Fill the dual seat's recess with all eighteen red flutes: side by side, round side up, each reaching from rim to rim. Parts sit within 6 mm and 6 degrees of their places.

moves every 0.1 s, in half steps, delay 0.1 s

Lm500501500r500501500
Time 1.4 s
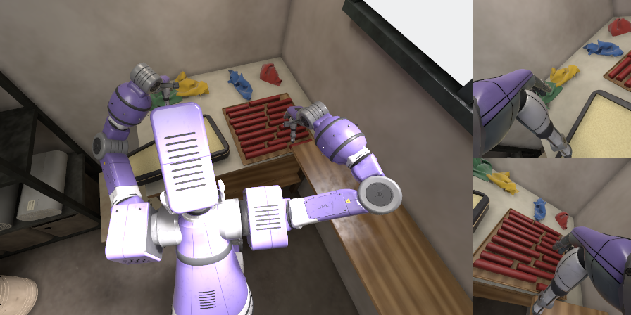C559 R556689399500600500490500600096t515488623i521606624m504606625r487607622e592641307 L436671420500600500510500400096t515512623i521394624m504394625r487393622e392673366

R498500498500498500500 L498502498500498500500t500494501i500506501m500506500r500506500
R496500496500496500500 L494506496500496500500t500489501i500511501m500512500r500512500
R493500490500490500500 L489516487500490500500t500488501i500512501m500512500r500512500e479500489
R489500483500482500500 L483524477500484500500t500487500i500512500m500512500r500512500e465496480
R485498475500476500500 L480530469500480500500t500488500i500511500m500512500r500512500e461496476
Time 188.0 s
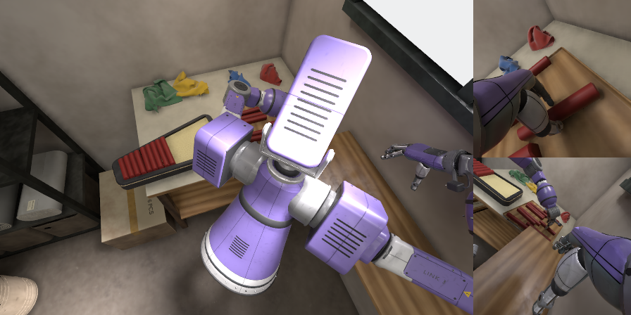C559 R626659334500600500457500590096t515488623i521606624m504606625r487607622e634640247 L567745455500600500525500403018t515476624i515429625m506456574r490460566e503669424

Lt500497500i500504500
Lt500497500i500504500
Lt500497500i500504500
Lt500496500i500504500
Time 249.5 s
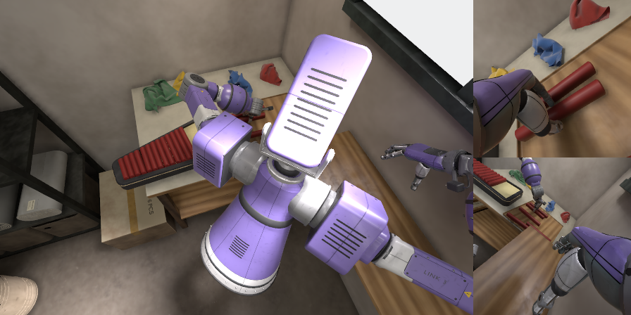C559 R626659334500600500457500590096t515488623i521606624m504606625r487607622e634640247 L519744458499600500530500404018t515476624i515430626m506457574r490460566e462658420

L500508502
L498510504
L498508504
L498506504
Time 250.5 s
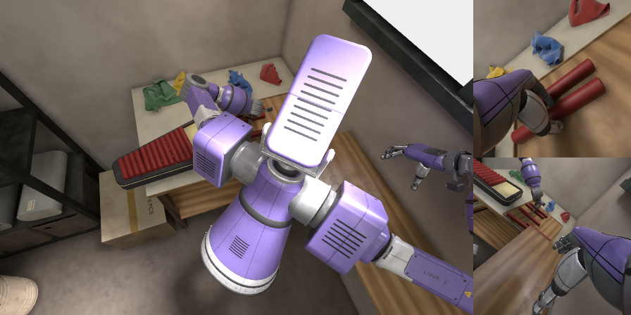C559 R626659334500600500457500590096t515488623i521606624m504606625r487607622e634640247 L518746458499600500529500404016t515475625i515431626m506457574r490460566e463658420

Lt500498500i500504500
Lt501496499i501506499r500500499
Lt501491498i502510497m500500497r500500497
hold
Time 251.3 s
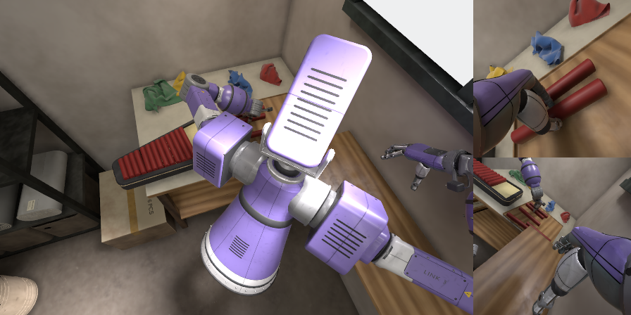C559 R626659334500600500457500590096t515488623i521606624m504606625r487607622e634640247 L518746458499600500530500404010t515472624i515436626m506457570r490460561e463658420

L500494500
L498486500m500500497r500499497
L498474500
L500466498
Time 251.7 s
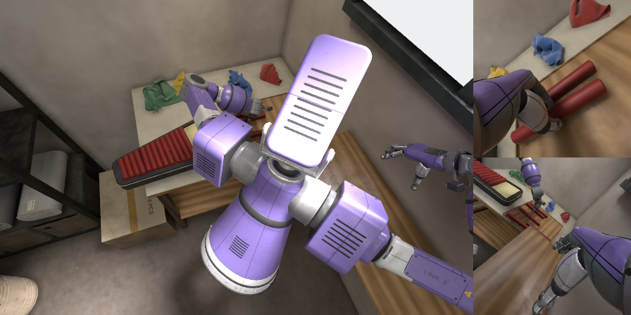C559 R626659334500600500457500590096t515488623i521606624m504606625r487607622e634640247 L518744458499600500530500404011t515472625i515436626m507456566r490459558e462658420

L502456498m500499497r500499498
L502448498
L500444500
L500442498e484476495
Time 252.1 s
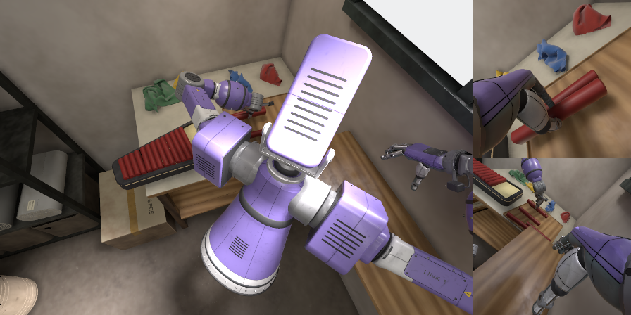C559 R626659334500600500457500590096t515488623i521606624m504606625r487607622e634640247 L518734458500600500530500404011t515472625i515436626m507456563r490458556e459655419

L496444498
L496452498
L490460499498506500500
L484474499494520498500
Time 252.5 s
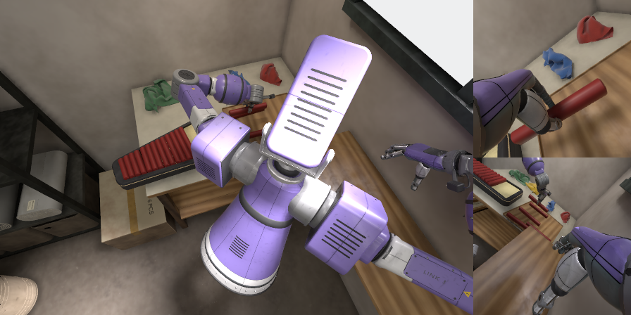C559 R626659334500600500457500590096t515488623i521606624m504606625r487607622e634641247 L517723458500600500528500404011t515472625i515436626m507456563r490458556e454650417

L474484497490528497500
L470492492488532497500
L467496488488534499500
L465498484488534499500
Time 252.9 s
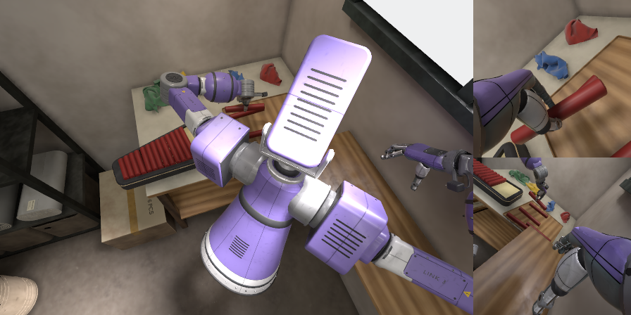C559 R626659334500600500457500590096t515488623i521606624m504606625r487607622e634641247 L512720456500600493509493401011t515472625i515436626m507456563r490458556e446650412

L463498478488534499500
L459498474488534501500
L458500472488532501500
L456500471488532501500
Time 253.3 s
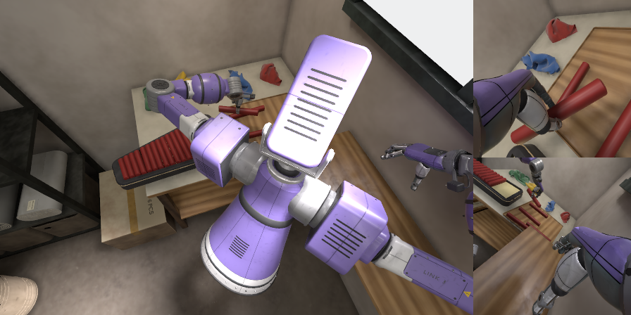C559 R626659334500600500457500590096t515488623i521606624m504606625r487607622e634641247 L504720451497599485485485402011t515472625i515436626m507456563r490458556e436649403

L452502467488534503500
L448504465488534505500
L446504463488534505500
L444502463488534505500e469506452
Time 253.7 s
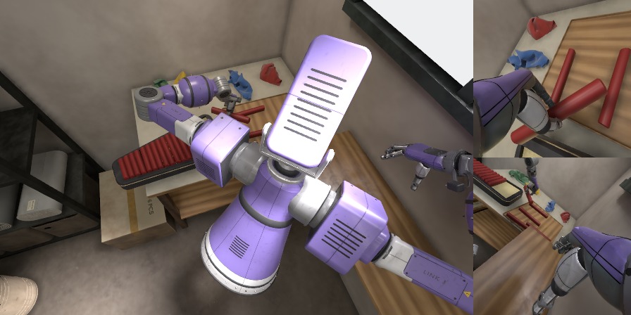C559 R626659334500600500457500590096t515488623i521606624m504606625r487607622e634641247 L492721443489597478460475412011t515472625i515436626m507456563r490458556e427649391

L444502461490534505500
L442500459490534505500
L440498459490534507500
L434500458490534507500e479502451
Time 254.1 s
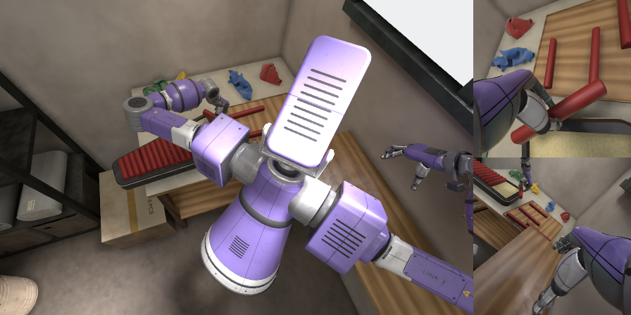C559 R626659334500600500457500590096t515488623i521606624m504606625r487607622e635641247 L481720436481595475444468424011t515472625i515436626m507456563r490458556e423650383

Re498496498 L432500458491532510500
L430498458491534510500
L434502458491534510500
L434502458491534510500
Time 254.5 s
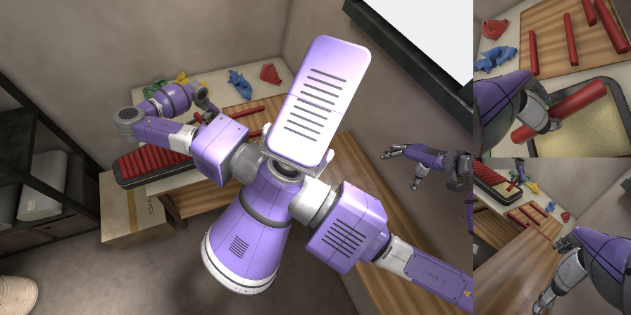C559 R626659334500600500457500590096t515488623i521606624m504606625r487607622e634641247 L465720426468591476428460444011t515472625i515436626m507456563r490458556e417650369

L442510463493530510500
L452518471496522508500
L469524480496514506500
L483528487
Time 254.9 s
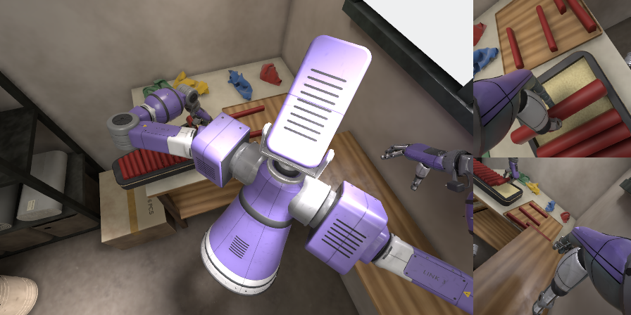C559 R626659334500600500457500590096t515488623i521606624m504606625r487607622e634641247 L455723420460589479422454457011t515472625i515436626m507456563r490458556e416648364

L492526494
L498520498
L500514500
Le500508500
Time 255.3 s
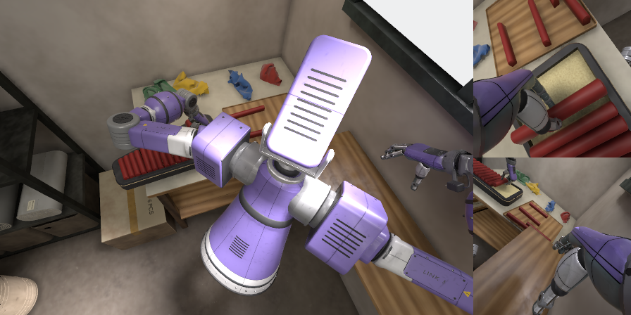C559 R626659334500600500457500590096t515488623i521606624m504606625r487607622e634641247 L454728419458588478422453459011t515472625i515436626m507456563r490458556e416647364

hold
Lt502489497i501509498m500499500r499499500
hold
L500500500
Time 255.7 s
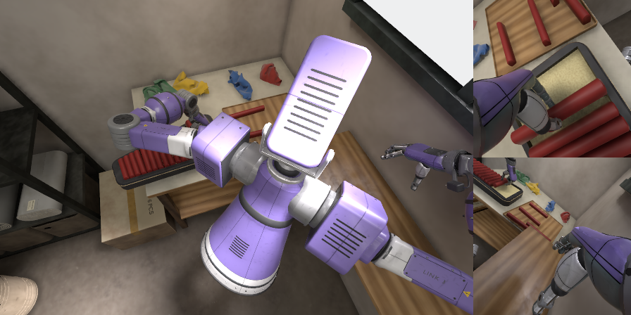C559 R626659334500600500457500590096t515488623i521606624m504606625r487607622e634641247 L454728419458588478422453459011t515471624i515436626m507455563r490457556e416649364

L500504500
L500508498
L500514498
L498518498
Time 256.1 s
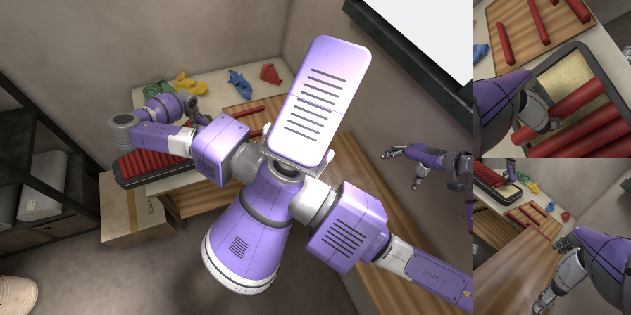C559 R626659334500600500457500590096t515488623i521606624m504606625r487607622e634641247 L454730419458588478422453459011t516471624i515435626m507455563r489457556e416649364

L498520498500498502500
L498516500
L498512500
hold
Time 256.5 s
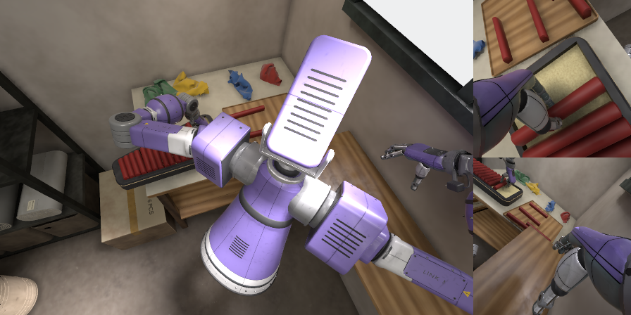C559 R626659334500600500457500590096t515488623i521606624m504606625r487607622e634641247 L453733418458588478423452458011t516471624i515435626m507455563r489457556e417649365

L500502500
Lt500491498i502511497
hold
hold
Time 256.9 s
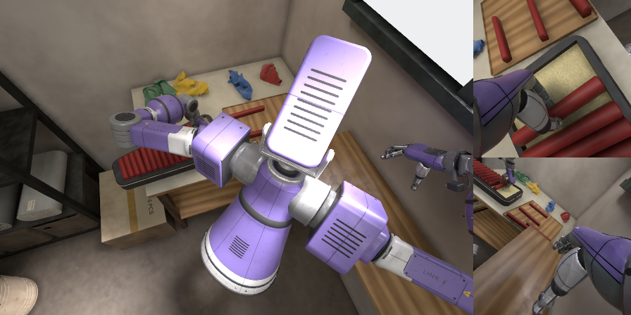C559 R626659334500600500457500590096t515488623i521606624m504606625r487607622e634641247 L453733418458588478423452458011t516471624i515435626m507455563r489457556e417649366

L500498500t500495499i500505499
L500494498t500499500i499500500
L500494498t501500500i500499500
L500494500t501501500i500498500
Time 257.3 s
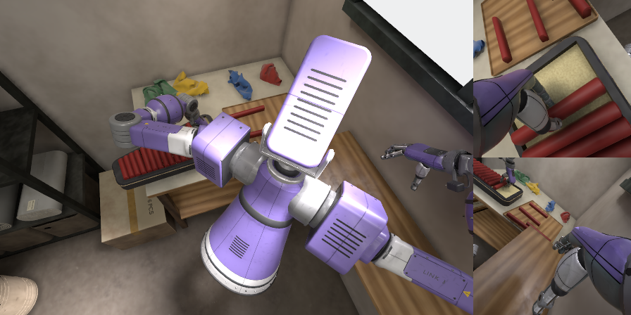C559 R626659334500600500457500590096t515488623i521606624m504606625r487607622e634641247 L453733418458588478423452458013t515472625i515434626m507455563r489457556e416648365

Lt500502500i500498500
Lt500503500i500497500
Lt500504500i500496500m500501504r500502504
Lm500502507r500501505
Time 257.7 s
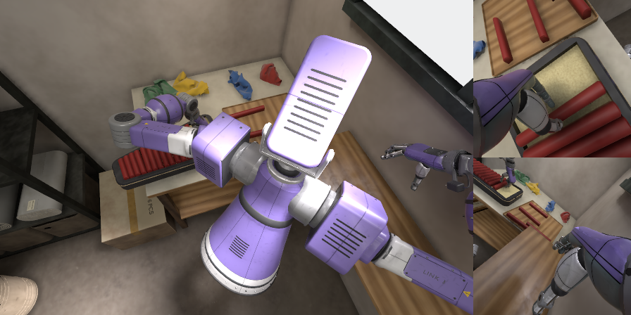C559 R626659334500600500457500590096t515488623i521606624m504606625r487607622e634641247 L453732418458588478423452458016t516474625i515431626m507455563r489457556e416648365

Li500499499m500502507r501501505
Lt499500500i500501499m500500506r501501505
L500500498m499500505r500501505
L500500494m500500502r500501504
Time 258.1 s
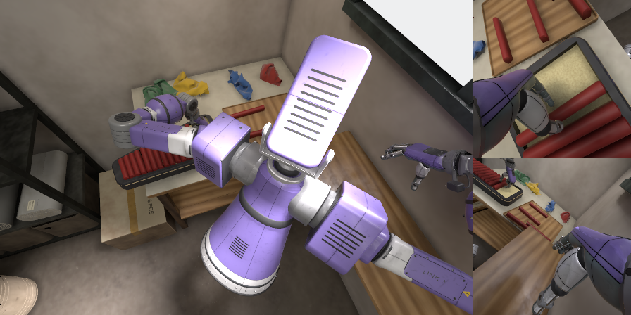C559 R626659334500600500457500590096t515488623i521606624m504606625r487607622e634641247 L453732418458588478423452458018t515476625i515430625m507457571r490459563e416648365

L501500490m500500502
L501498488
L503498488
L503498490
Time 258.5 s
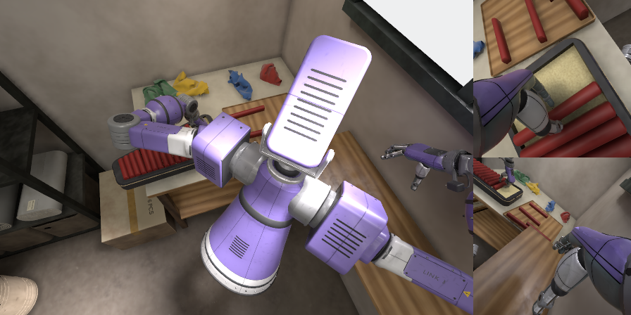C559 R626659334500600500457500590096t515488623i521606624m504606625r487607622e634641247 L453732416458588478423452458018t515476625i515430625m507457574r490460566e416648364

L498500492
L492500494
L490500493
L490500493e499506488
